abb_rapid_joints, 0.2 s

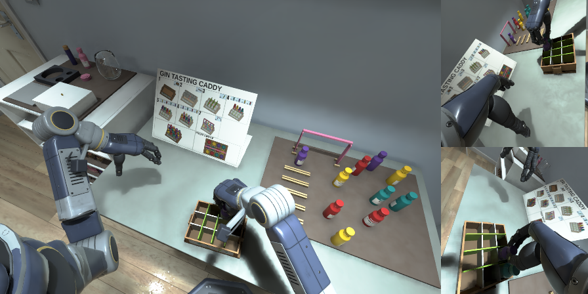R joints -2 1 -33 115 7 -78 -11, 359 25 117, 2 1 -100, 69 72 2, 14, tips 16 30 125, 24 58 125, 7 61 125, -10 43 55, -22 42 51. L joints 43 29 -13 97 50 -115 -65, 428 300 183, 0 0 -100, -50 87 0, 96, tips 15 12 123, 21 -106 124, 4 -106 125, -13 -107 122, -28 -104 102. Torso joints 635. Base. Camera 108 10 711, 63 8 -78, 12 -99 0
T_ROB_R: MoveAbsJ [-1.8,1.3,-32.9,114.5,7.5,-77.8,-10.5], vmax, fine, tool0;
T_ROB_R: g_MoveTo 14.5;
T_ROB_R: Set_thumb [15.8,30.0,124.5];
T_ROB_R: Set_index [24.2,58.3,125.3];
T_ROB_R: Set_middle [6.5,60.7,124.8];
T_ROB_R: Set_ring [-9.7,43.3,55.4];
T_ROB_R: Set_little [-21.9,42.0,50.6];
T_ROB_L: MoveAbsJ [43.1,29.1,-13.4,96.6,49.5,-115.4,-65.2], vmax, fine, tool0;
T_ROB_L: g_MoveTo 96.0;
T_ROB_L: Set_thumb [15.0,12.0,123.1];
T_ROB_L: Set_index [21.1,-105.7,124.2];
T_ROB_L: Set_middle [4.0,-106.2,125.3];
T_ROB_L: Set_ring [-12.5,-106.9,121.5];
T_ROB_L: Set_little [-28.2,-104.4,102.2];
Set_torso [635.0];
Set_base [0.0,0.0,0.0];

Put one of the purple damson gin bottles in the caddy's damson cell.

T_ROB_R: MoveAbsJ [-1.8,1.1,-32.8,113.9,7.5,-77.0,-10.8], vmax, fine, tool0;
T_ROB_R: g_MoveTo 0.2;
T_ROB_R: Set_thumb [16.5,41.0,121.4];
T_ROB_R: Set_index [22.5,54.1,123.7];
T_ROB_R: Set_middle [6.1,53.2,121.4];
T_ROB_R: Set_ring [-9.8,43.5,55.3];
T_ROB_R: Set_little [-21.3,41.1,51.3];
Set_base [-0.1,0.1,0.0];
